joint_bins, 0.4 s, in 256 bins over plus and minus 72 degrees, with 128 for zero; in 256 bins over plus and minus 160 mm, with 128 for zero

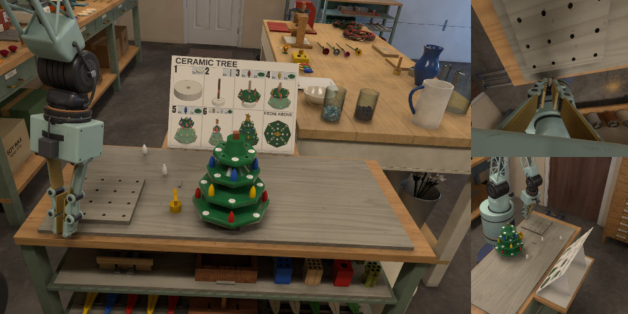R joints 12 11 146 4 39 5, 326 -47 42, -26 9 -96, -34 -94 0, 13. Torso joints 5. Camera -282 -390 613, 85 -3 -52, 0 -100 6

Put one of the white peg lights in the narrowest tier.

128 126 127 128 130 128 13 128
